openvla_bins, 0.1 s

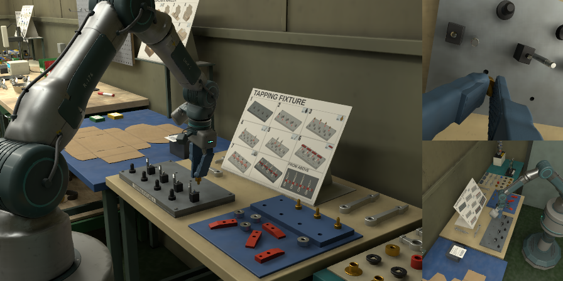R -40 97 1412, -5 92 39, -54 -35 76, 7. Base. Camera 560, -3 -96 -28

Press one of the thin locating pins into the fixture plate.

128 134 130 128 128 128 16 128 128 128
